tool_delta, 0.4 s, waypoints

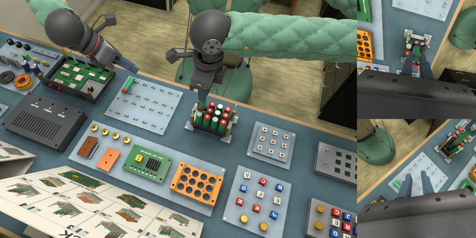R -146 569 523, 64 76 9, 50 -33 -80, 23. L 61 564 419, 0 100 0, 37 0 93, 17. Base. Camera 698, -1 86 52, 100 1 0

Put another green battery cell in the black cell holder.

R487479503521480480500 L500499527500500500483 B500500500
